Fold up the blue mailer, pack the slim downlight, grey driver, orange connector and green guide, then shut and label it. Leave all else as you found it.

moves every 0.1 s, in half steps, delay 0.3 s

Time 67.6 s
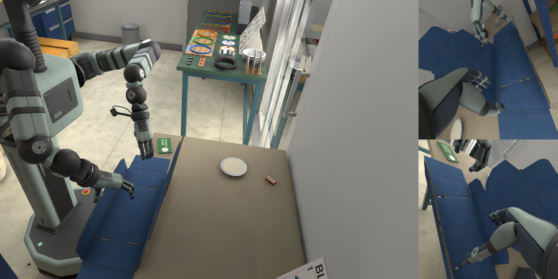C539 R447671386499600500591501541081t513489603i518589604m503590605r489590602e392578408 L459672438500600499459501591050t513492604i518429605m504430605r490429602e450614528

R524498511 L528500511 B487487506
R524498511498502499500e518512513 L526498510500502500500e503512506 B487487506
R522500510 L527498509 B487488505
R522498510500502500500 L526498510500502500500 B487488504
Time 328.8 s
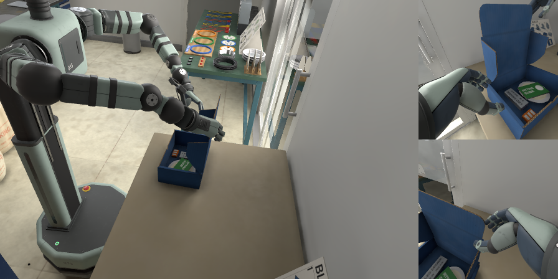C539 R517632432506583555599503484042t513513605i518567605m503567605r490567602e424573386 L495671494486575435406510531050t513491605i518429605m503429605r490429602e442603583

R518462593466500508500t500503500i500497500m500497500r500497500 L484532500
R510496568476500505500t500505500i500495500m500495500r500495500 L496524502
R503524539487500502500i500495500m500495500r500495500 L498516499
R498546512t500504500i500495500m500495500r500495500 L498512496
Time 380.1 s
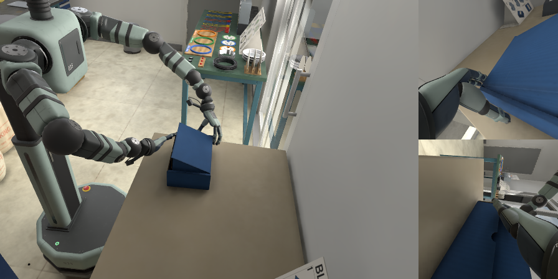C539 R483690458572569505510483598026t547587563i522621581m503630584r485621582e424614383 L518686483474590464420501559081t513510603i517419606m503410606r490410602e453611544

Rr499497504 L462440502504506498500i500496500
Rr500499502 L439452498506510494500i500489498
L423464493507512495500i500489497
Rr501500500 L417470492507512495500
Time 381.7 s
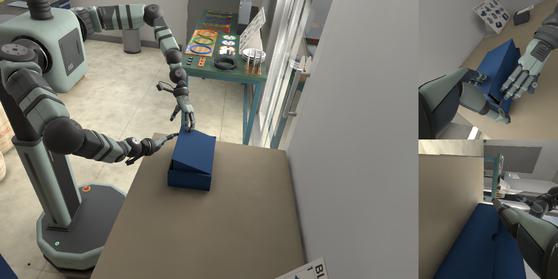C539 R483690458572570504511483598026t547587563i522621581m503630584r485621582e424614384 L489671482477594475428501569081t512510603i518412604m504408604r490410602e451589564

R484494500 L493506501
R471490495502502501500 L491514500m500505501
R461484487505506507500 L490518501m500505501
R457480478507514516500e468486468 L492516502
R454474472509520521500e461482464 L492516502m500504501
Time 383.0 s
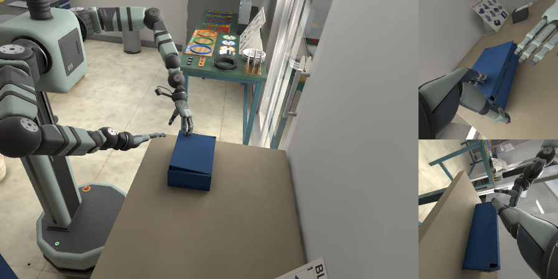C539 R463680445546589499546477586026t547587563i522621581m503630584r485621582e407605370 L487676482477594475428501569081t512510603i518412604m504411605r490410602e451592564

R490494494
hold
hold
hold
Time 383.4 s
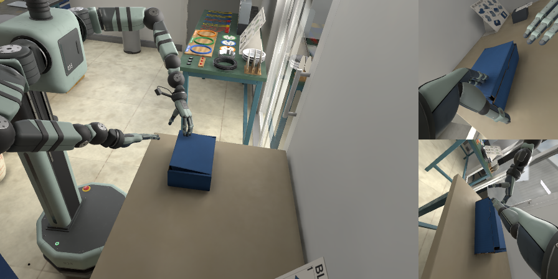C539 R455676440533595500561479576026t547587563i522621581m503630584r485621582e396601365 L487676482477594475428501569081t512510603i518412604m503411606r490410602e451592564

Lm499500500
hold
L496504502
L496508502
L496512502
L497512501
L497512501
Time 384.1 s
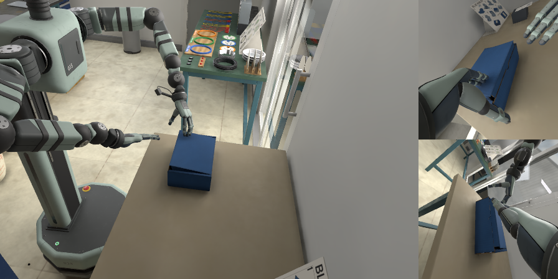C539 R456676440533595500561479577026t547587563i522621581m503630584r485621582e396601365 L487676482477594475428501569081t512510603i518412604m503411605r490410602e451592564

L497510501
L497510501
L497510501m500499500r499500500
L497510501
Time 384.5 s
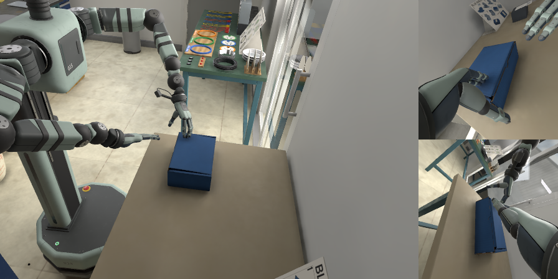C539 R456676440533595500561479577026t547587563i522621581m503630584r485621582e396601365 L487678482477594475428501569081t512510603i518412604m503411605r490410602e451594563

L497508501
hold
hold
Lr499500500
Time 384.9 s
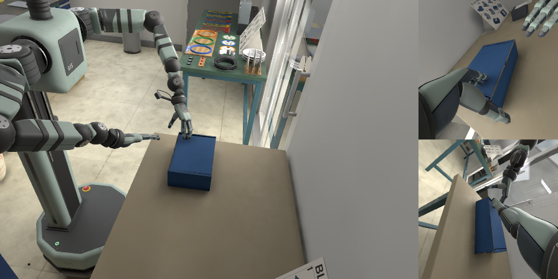C539 R456676440533595500561479577026t547587563i522621581m503630584r485621582e396601365 L486680482477594475428501569081t512510603i518412604m503410605r490410602e451595563

L497504501
L497502501r498500500
L497496501
L497490501
L497484501r499501500
L495476504r501500500
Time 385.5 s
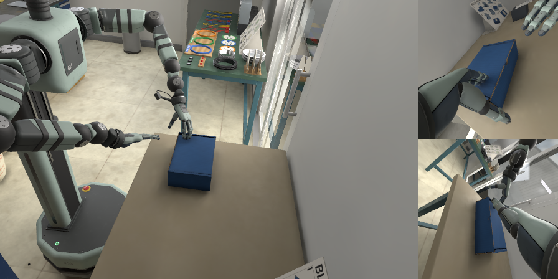C539 R456676440533595500561479577026t547587563i522621581m503630584r485621582e396601365 L486681482477594475428501569081t512510603i518412604m503410605r490410602e451595563

L483452513r501500500
L472428521
L465412526e475448548
L466418527e473452544
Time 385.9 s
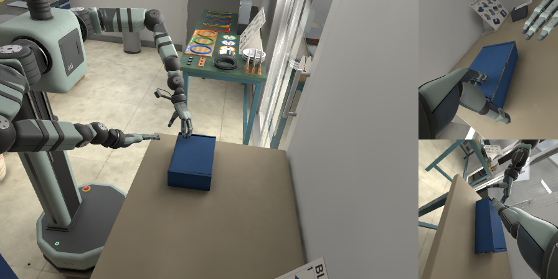C539 R456676440532595500561479577026t547587563i522621581m503630584r485621582e396601365 L486678482477594475428500569081t512510603i518412604m503410605r489410602e451593563

L477448519
hold
hold
hold
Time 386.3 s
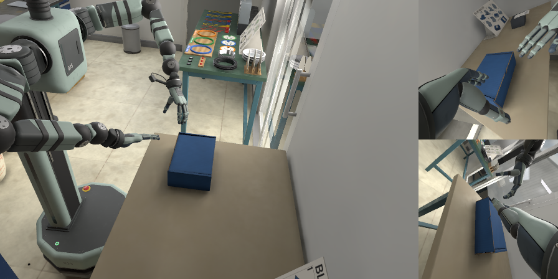C539 R455676440533595500561479577026t547587563i522621581m503630584r485621582e396601365 L480662487477594475428501569081t512510603i518412604m503410605r489410602e446582572

hold
hold
hold
Re516486504
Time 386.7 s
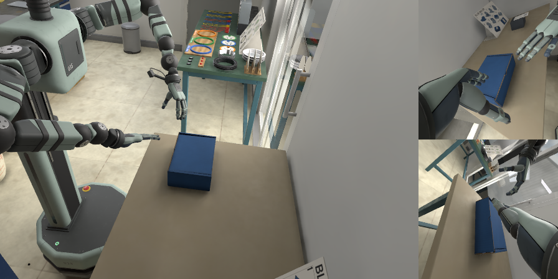C539 R456676440532595500561479577026t547587563i522621581m503630584r485621582e396601365 L479660488476594475428500569081t512510603i518412604m503410605r489410602e446581573

Re528470507
Re534464510
Re538464515 Le501502498
Re541464521
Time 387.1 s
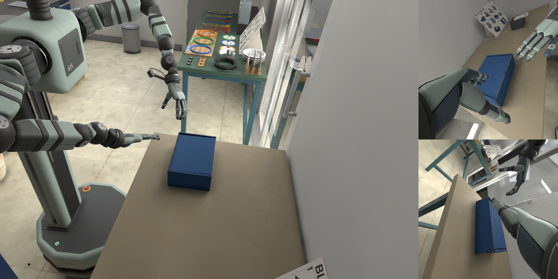C539 R455676440532595500561479577026t547587563i522621581m503630584r485621582e397600365 L479660488476594475428500569081t512510603i518412604m503410605r489410602e446581573

Re546458524
Re550454529
Re555454536
Re557456542
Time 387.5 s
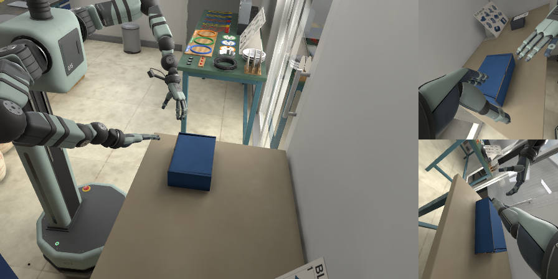C539 R456676440533595500561479577026t547587563i522621581m503630584r485621582e406590369 L479660488476594475428500569081t512510603i518412604m503410605r489410602e446581573

Re559460550 L499498502
Re559464554
Re559470561
Re551478556
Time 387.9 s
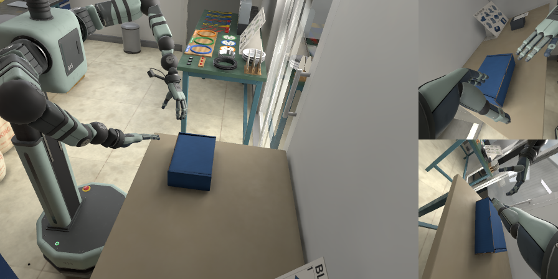C539 R456676440532595500561479577026t547587563i522621581m503630584r485621582e415583375 L479660488476594475428500569081t512510603i518412604m503410605r489410602e446581573

hold
hold
hold
hold
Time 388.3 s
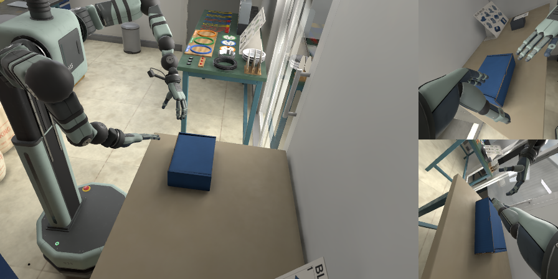C539 R456676440532595500561479577026t547587563i522621581m503630584r485621582e427577387 L479660488476594475428500569081t512510603i518412604m503410605r489410602e446581573

L499498502 B500499500
R498498503
R500498504 L502498505 B499498501
R502500505 L502498505 B498497502
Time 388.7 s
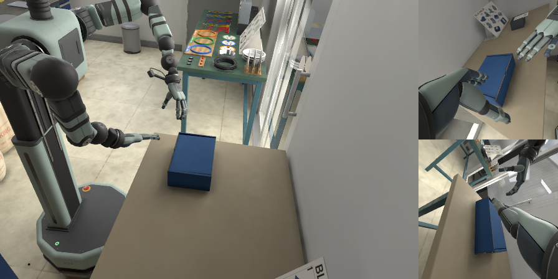C539 R456676440533595500561479577026t547587563i522621581m503630584r485621582e427577387 L479660488476594475428500569081t512510603i518412604m503410605r489410602e446581573

R501500507 L503498506 B497495502
R501498507 L503498506501502498500 B497494502
R502498508500502500500 L505500507 B497494502
R506498510 L507500508 B496493503
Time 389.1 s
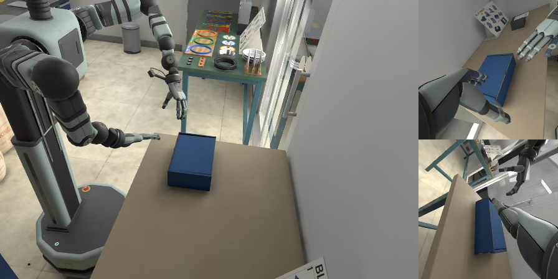C539 R456676440532595500561479577026t547587563i522621581m503630584r485621582e427577387 L480660488476594475427500569081t512510603i518412604m503410605r489410602e445580573

R505500512 L507500511 B496492503
R505500512 L506498513500502500500 B496491504
R505498512500502500500 L507498511 B495491504
R508498514 L509500512500502500500 B494490505
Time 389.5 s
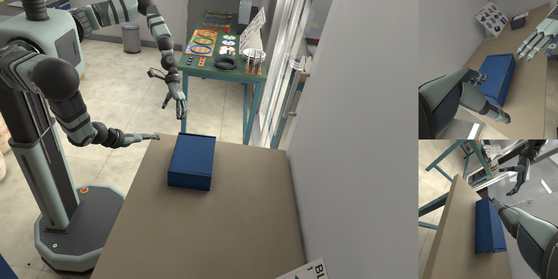C539 R456676440532595500561479577026t547587563i522621581m503630584r485621582e428577386 L480660488477594475428500569081t512510603i518412604m503410605r489410602e442581571

R507498516500502500500 L509498512 B494489505
R506500517 L510498515500502500500 B494488505
R507500516500502500500 L513498514 B494488505
R509500517 L514498515500502500500 B494487505
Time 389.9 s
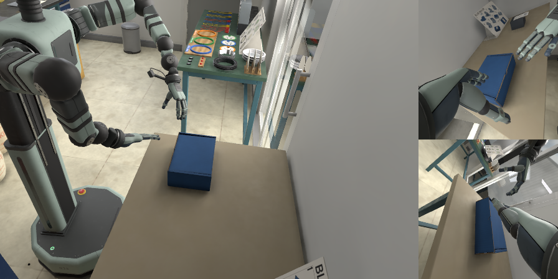C539 R456676440532595500560479577026t547587563i522621581m503630584r485621582e429576386 L479660488477594475428500569081t512510603i518412604m503410605r489410602e438581569

R510498519501504498500 L513498517 B493486506
R510498519 L515500518500502500500 B493486506
R510498519500502500500 L513498517500504500500 B493486506
R510498519500502500500 L514498520 B492486506
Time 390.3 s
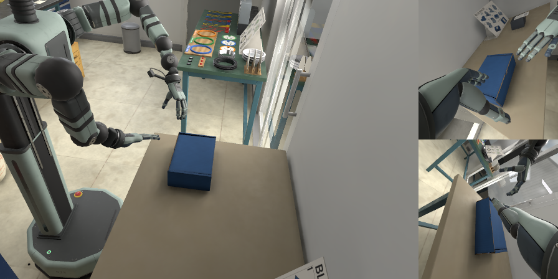C539 R456676440532595500560479577026t547587563i522621581m503630584r485621582e430576386 L479660488477594475428500569081t512510603i518412604m503410605r489410602e434581566

R513498521500502500500 L514500520500502500500 B492485506
R509500521500502500500 L514500520500502500500 B492484506
R510498522500504500500 L515498518 B492484507
R511500520 L516498516500504500500 B492484507
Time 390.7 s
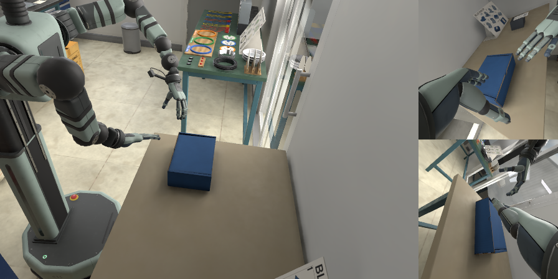C539 R456676440532595500560479577026t547587563i522621581m503630584r485621582e431576386 L480660488476594475428500569081t512510603i518412604m503410605r489410602e430581562

R513498521498502499500 L517498519 B492484507
R510498522498502499500 L516500521 B492484507
R510498522501504498500 L515500518501502498500 B491484507
R511498520 L514498520501504498500 B491484507
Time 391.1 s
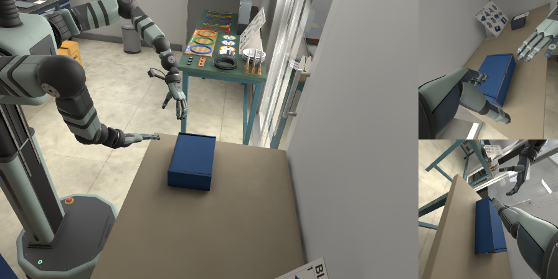C539 R456676440532595500561479577026t547587563i522621581m503630584r485621582e431575386 L480660488476594475428500569081t512510603i518412604m503410605r489410602e425582557

R510500519500502500500 L515498518 B492484506
R511498520500502500500 L515498518500502500500 B493485506
R513500521500502500500 L518500517500502500500 B492485506
R511500520500502500500 L517500519500502500500 B492485507
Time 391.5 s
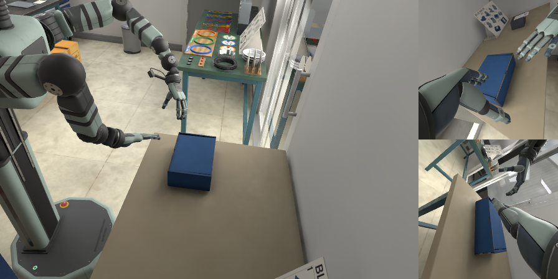C539 R456676440533594500561479577026t547587563i522621581m503630584r485621582e431574387 L479660488477594475428500569081t512510603i518412604m503410605r489410602e420582552

R510498519500502500500 L512498519500502500500 B492485507
R509496517500504500500 L512496516500502500500 B493486506
R509498517 L513498514500502500500 B493487505
R511500518 L514500515500504500500 B493487505
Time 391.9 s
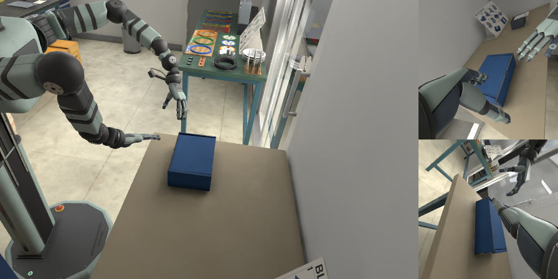C539 R456676440532595500560479577026t547587563i522621581m503630584r485621582e430573387 L480660488477594475427500569081t512510603i518412604m503410605r489410602e415583544

R509500517500502500500 L513500514 B494487505
R507498516 L511498513 B494488505
R508498514501502498500 L509498512 B494489505
R506498513 L509498512500502500500 B494490505
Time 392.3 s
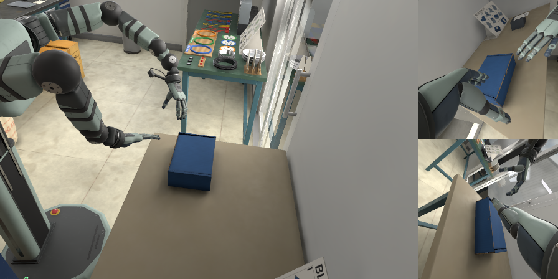C539 R456676440532595500560479577026t547587563i522621581m503630584r485621582e428573386 L480660488476594475428500569081t512510603i518412604m503410605r489410602e412584538

R504498514500502500500 L507498511 B495490504
R505500512 L508498509 B496491504
R506500510500502500500 L507498508501502498500 B496492504
R505500507 L505498507 B496493503
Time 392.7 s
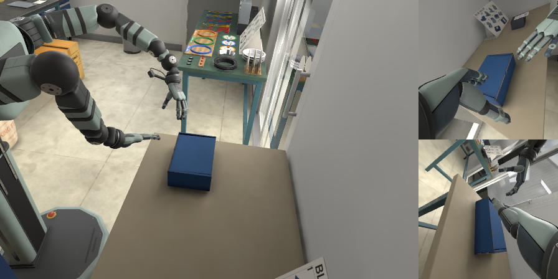C539 R456676440533594500560479577026t547587563i522621581m503630584r485621582e428573386 L480660488476594475428500569081t512510603i518412604m503410605r489410602e410585534

R502498508 L505498507 B496493502
R502498505 L503498506 B497494502
R502498505500502500500 L502498504 B498495502
R502498504 L501500503500502500500 B498496502
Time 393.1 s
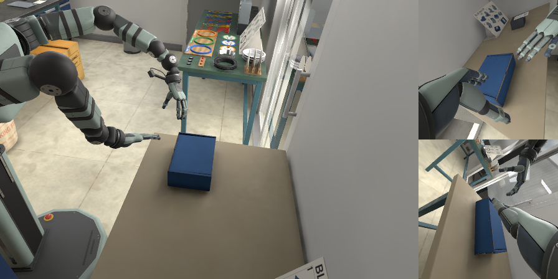C539 R456676440532595500560479577026t547587563i522621581m503630584r485621582e427573385 L480660488477594475428500569081t512510603i518412604m503410605r489410602e409586529

L501500503
R499498502 B499499501
hold
hold
